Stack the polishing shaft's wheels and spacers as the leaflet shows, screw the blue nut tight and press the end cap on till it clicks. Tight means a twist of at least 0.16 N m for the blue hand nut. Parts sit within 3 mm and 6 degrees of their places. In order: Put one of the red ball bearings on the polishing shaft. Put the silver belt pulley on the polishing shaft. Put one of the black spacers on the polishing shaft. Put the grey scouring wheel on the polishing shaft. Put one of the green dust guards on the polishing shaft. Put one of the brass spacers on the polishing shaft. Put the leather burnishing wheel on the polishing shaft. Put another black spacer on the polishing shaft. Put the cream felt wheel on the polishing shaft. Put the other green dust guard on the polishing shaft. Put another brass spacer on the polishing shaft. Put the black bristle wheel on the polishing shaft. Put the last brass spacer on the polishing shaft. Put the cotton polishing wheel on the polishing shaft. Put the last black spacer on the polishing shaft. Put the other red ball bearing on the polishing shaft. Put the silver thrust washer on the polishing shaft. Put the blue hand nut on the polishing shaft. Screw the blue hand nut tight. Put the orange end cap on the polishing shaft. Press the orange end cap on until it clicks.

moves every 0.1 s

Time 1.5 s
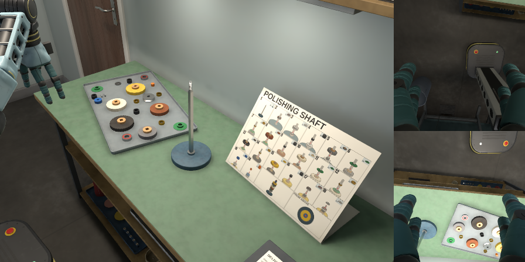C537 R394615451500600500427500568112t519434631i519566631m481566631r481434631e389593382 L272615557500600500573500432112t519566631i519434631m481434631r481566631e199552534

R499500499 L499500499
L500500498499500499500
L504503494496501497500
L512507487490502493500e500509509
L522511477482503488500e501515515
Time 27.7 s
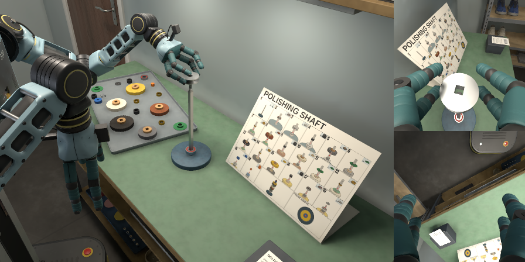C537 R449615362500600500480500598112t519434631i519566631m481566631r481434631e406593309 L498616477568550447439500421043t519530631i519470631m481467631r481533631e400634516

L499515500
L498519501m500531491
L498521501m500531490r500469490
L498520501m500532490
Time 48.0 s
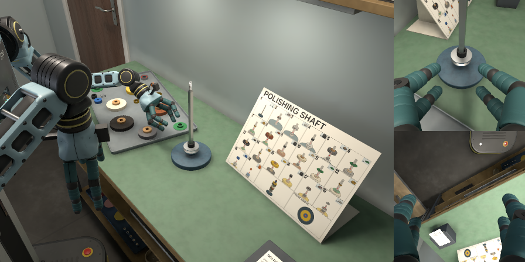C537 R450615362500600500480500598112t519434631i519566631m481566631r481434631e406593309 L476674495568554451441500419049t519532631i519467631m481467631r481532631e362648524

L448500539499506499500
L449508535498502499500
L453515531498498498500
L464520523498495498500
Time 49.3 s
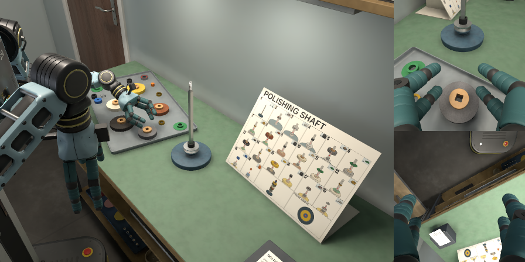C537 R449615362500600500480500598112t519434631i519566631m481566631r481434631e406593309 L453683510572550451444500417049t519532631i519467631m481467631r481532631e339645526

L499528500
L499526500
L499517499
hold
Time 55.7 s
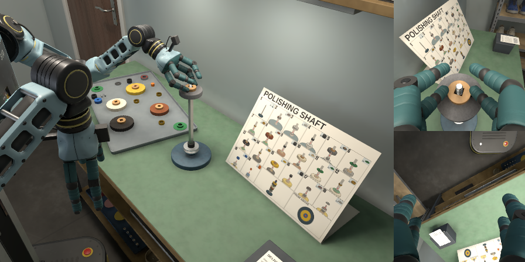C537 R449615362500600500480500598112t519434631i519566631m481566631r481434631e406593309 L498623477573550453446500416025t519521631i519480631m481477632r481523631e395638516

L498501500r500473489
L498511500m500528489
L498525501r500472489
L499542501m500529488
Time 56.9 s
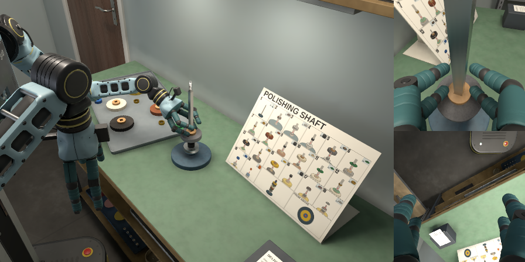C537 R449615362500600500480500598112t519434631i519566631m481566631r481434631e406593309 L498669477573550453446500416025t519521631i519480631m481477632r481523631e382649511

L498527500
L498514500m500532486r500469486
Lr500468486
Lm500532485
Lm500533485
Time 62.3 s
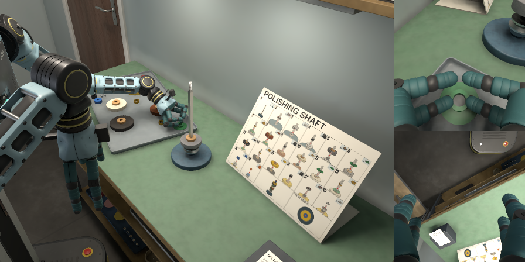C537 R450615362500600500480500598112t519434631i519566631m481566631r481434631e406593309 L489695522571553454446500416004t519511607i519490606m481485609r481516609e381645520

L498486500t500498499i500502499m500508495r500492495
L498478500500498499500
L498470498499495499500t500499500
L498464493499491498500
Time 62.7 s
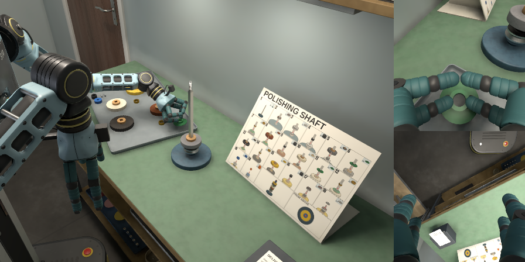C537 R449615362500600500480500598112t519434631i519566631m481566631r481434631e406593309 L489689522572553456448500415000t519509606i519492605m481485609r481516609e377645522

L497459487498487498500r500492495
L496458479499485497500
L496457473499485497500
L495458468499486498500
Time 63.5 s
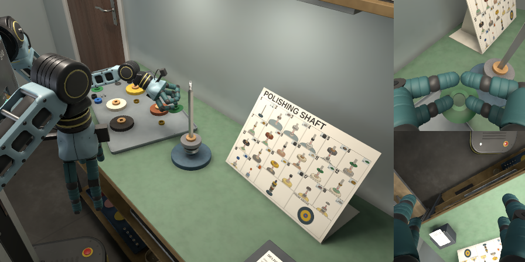C537 R449615362500600500480500598112t519434631i519566631m481566631r481434631e406593309 L486661506583551478474500403000t519509606i519492605m481485609r481515609e365650518

L487456477500497500500
L485455481500500500500e505498502
L484454484500502501500
L484453487500505501500
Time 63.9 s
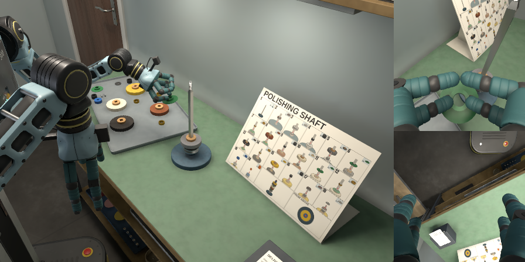C537 R449615362500600500480500598112t519434631i519566631m481566631r481434631e406593309 L481646498584551480477501403000t519509606i519492605m481485609r481515609e366651518

L484452489500506501500
L484452491500508500500
L486451492500510500500
L489451492500513501500
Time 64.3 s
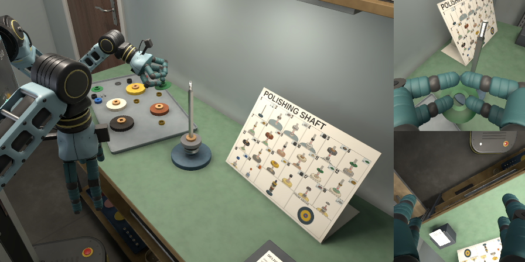C537 R449615362500600500480500598112t519434631i519566631m481566631r481434631e406593309 L476630495582551474469501405000t519509606i519492605m481485609r481515609e371648521

L494452491500515501500m500508495
L502460487500515501500
L508470485500513501500
L508482488500509501500
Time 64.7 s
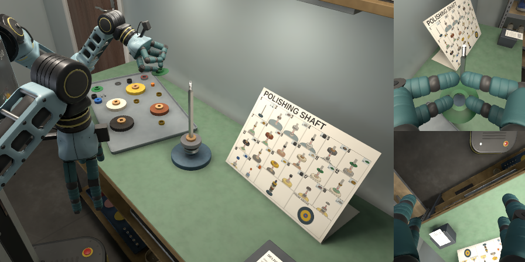C537 R449615362500600500480500598112t519434631i519566631m481566631r481434631e406593309 L476616490576553462455500411000t519509606i519492605m481485609r481515609e382641525

hold
L500497498
hold
hold
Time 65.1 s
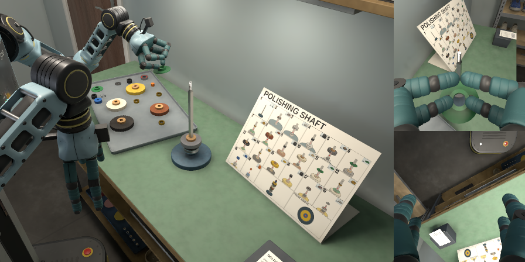C537 R449615362500600500480500598112t519434631i519566631m481566631r481434631e406593309 L477614489574553459451500413000t519509606i519492605m481485609r481515609e385640525

hold
L510500494
L522500487499500499500
L537500479
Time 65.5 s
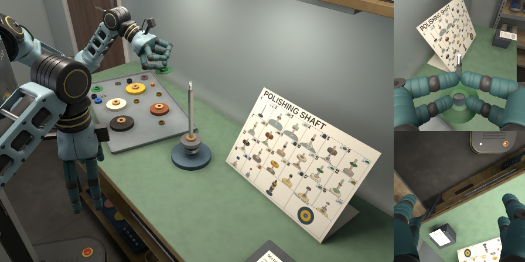C537 R449615362500600500480500598112t519434631i519566631m481566631r481434631e406593309 L480614487574553458451500413000t519509606i519492605m481485609r481515609e387639523

L545501475499500498500
L545501474
L540501477
L529501483
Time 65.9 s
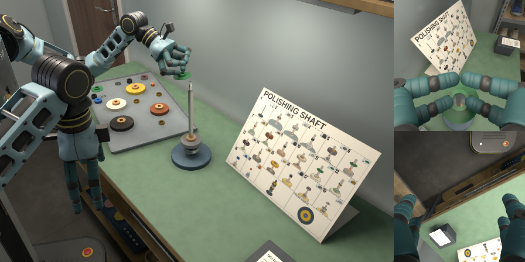C537 R450615362500600500480500598112t519434631i519566631m481566631r481434631e406593309 L496615479574552458451500413000t519509606i519492605m481485609r481515609e398635517

L518503489
L509506495
L503510498
L500516500
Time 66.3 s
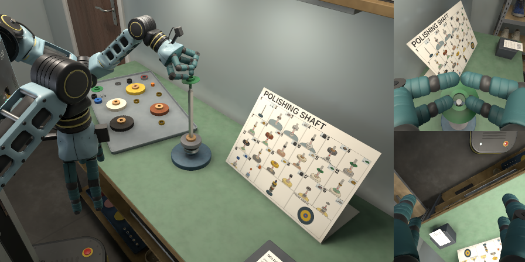C537 R449615362500600500480500598112t519434631i519566631m481566631r481434631e406593309 L501616476575551458451500413000t519509606i519492605m481485609r481515609e400634514

L499521501500500499500
L498527501
L498532501
L498541501
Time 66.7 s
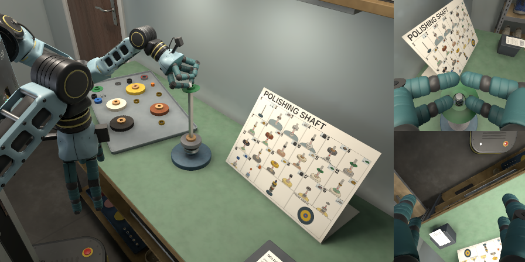C537 R449615362500600500480500598112t519434631i519566631m481566631r481434631e406593309 L501625476575551458451500413000t519509606i519492605m481485609r481515609e396638514

L499550501
L499559501
L499564501
L498567501
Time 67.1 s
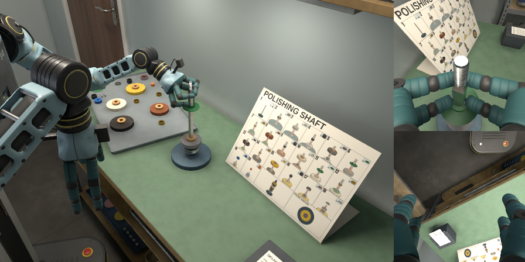C537 R449615362500600500480500598112t519434631i519566631m481566631r481434631e406593309 L501641476575551458451500413001t519509606i519492606m481485609r481515609e390644512

L498567500
L498562500
L498554500
L498541501e494504498
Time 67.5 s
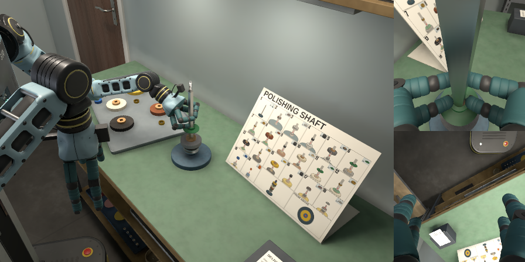C537 R450615362500600500480500598112t519434631i519566631m481566631r481434631e406593309 L501665476575551458451500413001t519509606i519492606m481485609r481515609e385648509

L498529501
L498515501
hold
hold
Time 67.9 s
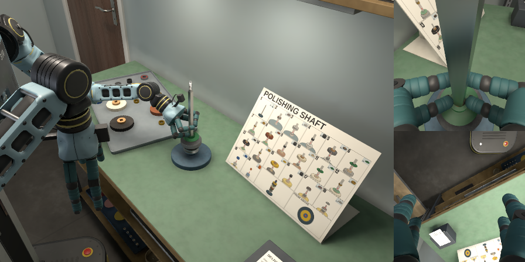C537 R449615362500600500480500598112t519434631i519566631m481566631r481434631e406593309 L501673476575551458451500413002t519509606i519491606m481485609r481515609e384649509

hold
hold
Lt500502503i500500502m500507498r500494498
Lt500512514i500489515m500496511r500504511
Lt500530523i500467525m500473522r500527522
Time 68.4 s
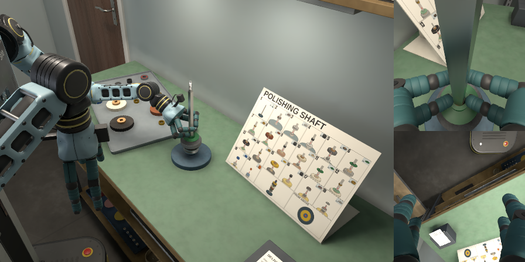C537 R449615362500600500480500598112t519434631i519566631m481566631r481434631e406593309 L501673476575551458451500413013t519516616i519486614m481484614r481517614e384649509

L499501500t500548521i500453522m500457521r500543521
Lt500542510i500457512m500459512r500541512
Lt500526502r500527503
hold
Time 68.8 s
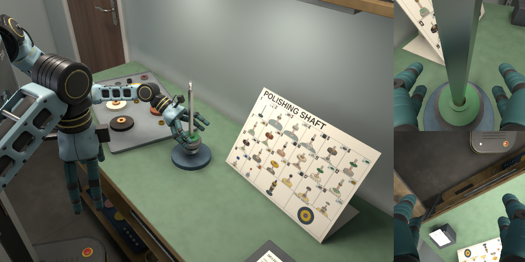C537 R450615362500600500480500598112t519434631i519566631m481566631r481434631e406593309 L501673475575551458451500413106t519563632i519441632m481441632r481560632e383649509

Lt500505500i500491499m500491499r500508499
Lt500503499i500494499r500505499
L494497504t500490499i500510499m500510499r500490499
L487494508i500511500m500511500
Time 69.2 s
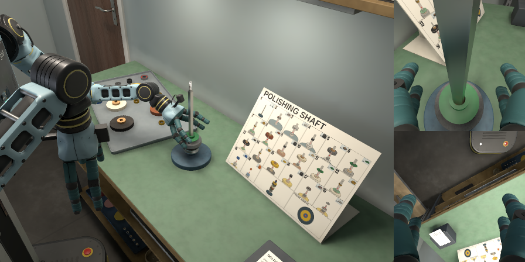C537 R450615362500600500480500598112t519434631i519566631m481566631r481434631e406593309 L500673476575551458451500413103t519560632i519440632m481441632r481559632e383649509

L475491517500498500500t500489499i500510499m500510499r500489499
L463491527500495500500t500489499i500510499m500510499r500489499
L456493538500491500500t500488500i500511499m500511499r500488500
L454496547500487500500t500487500i500512500m500512500r500487500
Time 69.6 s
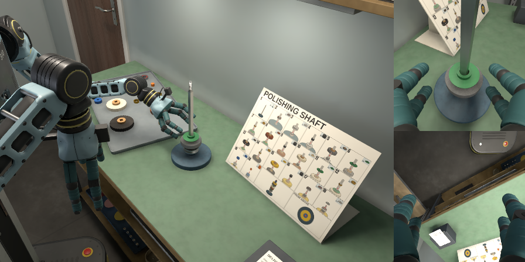C537 R449615362500600500480500598112t519434631i519566631m481566631r481434631e406593309 L488670486578551463457501410076t519545631i519453631m481453631r481546631e372651514

L458499554499483500500t500487500i500512500m500512500r500487500
L464502560499481500500t500487500i500513500m500513500r500488500
L469504563500480499500t500488500i500512500m500512500r500488500
L471506564500479499500t500495500i500511500m500511500r500495500
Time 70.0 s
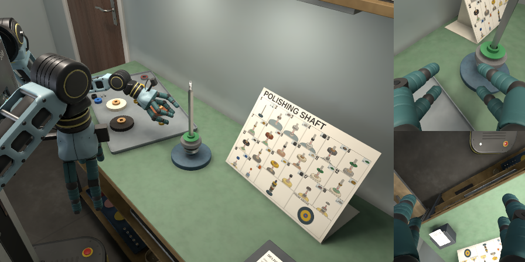C537 R449615362500600500480500598112t519434631i519566631m481566631r481434631e406593309 L476671506584551480477500403047t519530631i519467631m481467631r481532631e356652518

L472511563500478499500t500496500i500505500m500505500r500495500
L473519560500478500500t500499500i500501500m500501500r500498500
L477525551501479500500t500493499i500509498m500509498r500489498
L482530538501482500500t500499500i500501500m500501500r500499500
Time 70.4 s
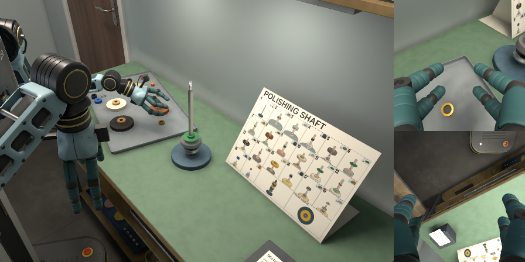C537 R449615362500600500480500598112t519434631i519566631m481566631r481434631e406593309 L468677525587550501501500400036t519525630i519474630m481474630r481526630e345652515

L488526523501487500500t500494499i500511498m500511498r500490498
L494517511t500503501i500498501m500498501r500503501
L497507504
hold
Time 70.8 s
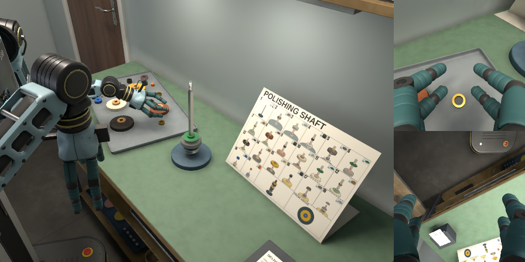C537 R449615362500600500480500598112t519434631i519566631m481566631r481434631e406593309 L466682529586550508510500400037t519527631i519474631m481474631r481526631e344654510

Lt500501500
Lr500501500
L499505501
L499514501
L499523501
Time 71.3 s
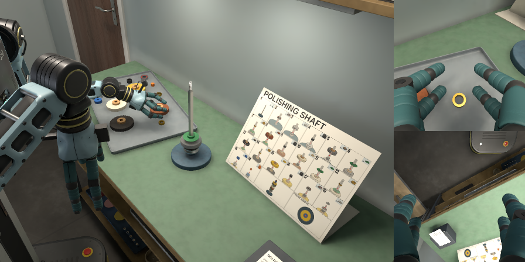C537 R449615362500600500480500598112t519434631i519566631m481566631r481434631e406593309 L466684530586550509510501400038t519527631i519473631m481473631r481528631e344654509

L499527501
L499526500
L499522500
L498516500
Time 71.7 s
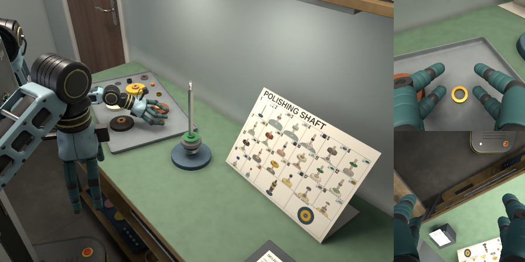C537 R449615362500600500480500598112t519434631i519566631m481566631r481434631e406593309 L466693530586550509510500400038t519527631i519473631m481473631r481528631e344654509

hold
hold
hold
Lt500494500i500506500m500506500r500494500
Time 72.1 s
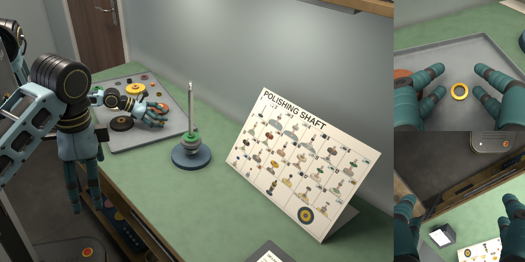C537 R449615362500600500480500598112t519434631i519566631m481566631r481434631e406593309 L466695530586550509510501400038t519527631i519473631m481473631r481527631e345654509

Lt500495500i500504500m500504500r500496500
L500501501t500496499i500507498m500508498r500493499
Lt500494498i500511497m500512497r500488497
Lt500494498i500511497r500488497
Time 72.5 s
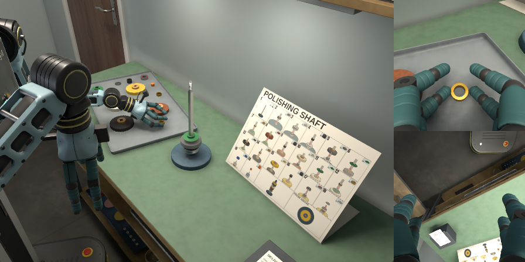C537 R449615362500600500480500598112t519434631i519566631m481566631r481434631e406593309 L466695530586550509510500400022t519520630i519482629m481482630r481521630e345654509

L499501501t500495499
Lt500496499i500505499m500506498r500491498
Lt500498500
hold
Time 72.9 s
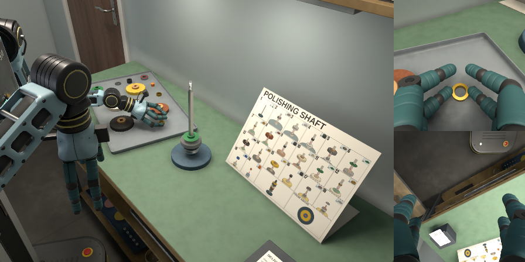C537 R449615362500600500480500598112t519434631i519566631m481566631r481434631e406593309 L466695530586550509510500400011t519515629i519488628m481483630r481520630e345654509

Lr500492498
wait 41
L499500501
hold
hold
hold
hold
L499496500
L499491500
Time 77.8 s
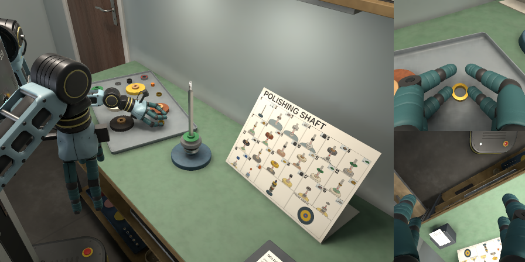C537 R449615362500600500480500598112t519434631i519566631m481566631r481434631e406593309 L466694530586550509510500400010t519515629i519489628m481483630r481519630e345654509

L499484500
L500476499e497499501
L500463495500498500500e499501495
L501451490500497500500
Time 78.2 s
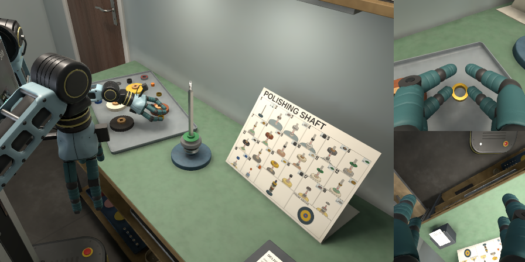C537 R449615362500600500480500598112t519434631i519566631m481566631r481434631e406593309 L466685529586550510511500401010t519515629i519489628m481483630r481519630e344654509

L501441484500498501500
L501436479500501501500
L499434475500505501500
L498434473499509501500
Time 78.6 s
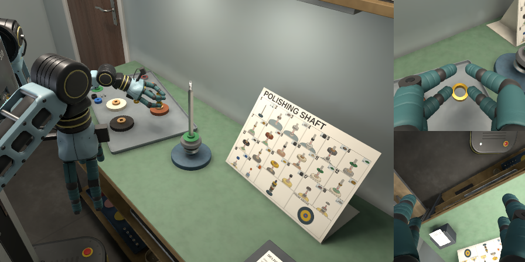C537 R449615362500600500480500598112t519434631i519566631m481566631r481434631e406593309 L466664522585552508509501400010t519515629i519489628m481483630r481519630e346655505

L497435471499513501500
L497436469499516501500
L497437467500518500500e526491530
L497437466500520500500e532488531
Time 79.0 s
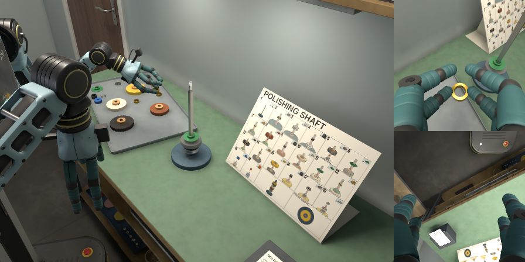C537 R449615362500600500480500598112t519434631i519566631m481566631r481434631e406593309 L465643511585552493492500400010t519515629i519489628m481483630r481519630e352654512

L499438465500522500500
L502439465500523501500
L509442464500523500500
L516446465499523499500
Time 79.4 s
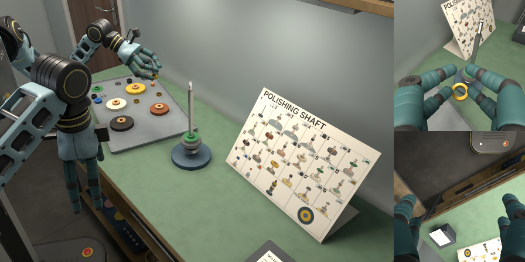C537 R449615362500600500480500598112t519434631i519566631m481566631r481434631e406593309 L467623498580553473468501405010t519515629i519489628m481483630r481519630e367649521

L522458470498520497500
L524470477498516497500
L517483486498510497500
hold
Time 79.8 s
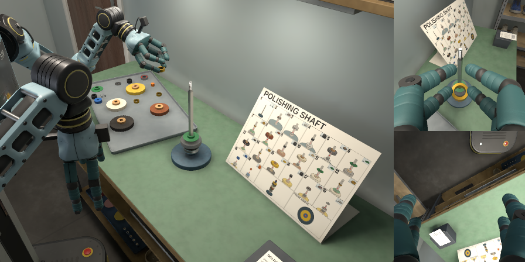C537 R450615362500600500480500598112t519434631i519566631m481566631r481434631e406593309 L474613491576551459452500412010t519515629i519489628m481483630r481519630e382643523

hold
hold
hold
L500500501
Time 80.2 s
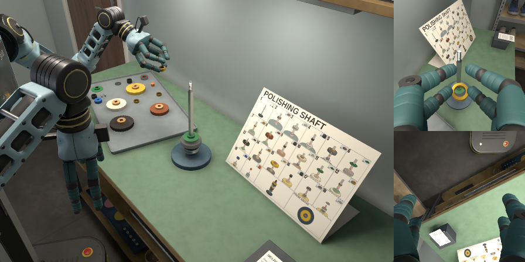C537 R449615362500600500480500598112t519434631i519566631m481566631r481434631e406593309 L474613490576550458451500413010t519515629i519489628m481483630r481519630e382642523

hold
hold
hold
L509499494
L520500488
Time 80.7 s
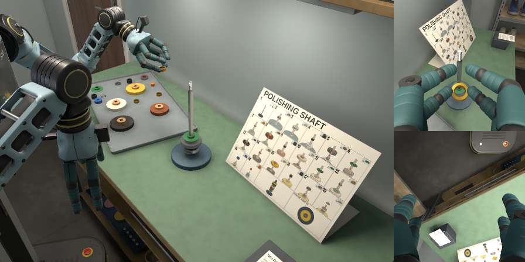C537 R449615362500600500480500598112t519434631i519566631m481566631r481434631e406593309 L475613490576550458451500413010t519515629i519489628m481483630r481519630e383642522

L535500480
L543501476
L544500475
L540500477
